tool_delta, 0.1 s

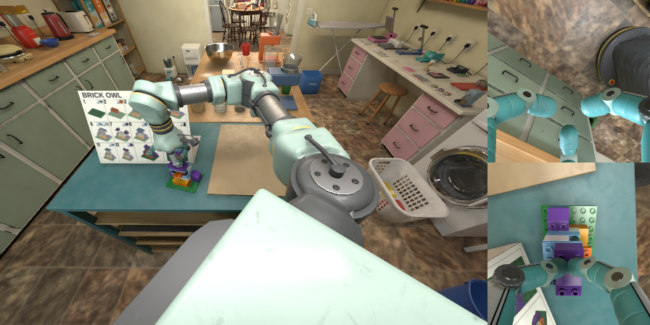R -230 447 377, 0 100 0, -69 0 -72, 68, tips 0 -10 145, 6 3 146, -95 55 129. L -522 341 -222, 1 100 0, 41 0 91, 27, tips 0 22 133, 18 -11 133, -18 -10 133. Base. Head -54 50. Camera 1433, 0 77 64, 100 0 0

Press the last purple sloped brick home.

R500499495500500500503t500500504i502501501m498501497 L500501500500500500499t500500500i500501500m500500500
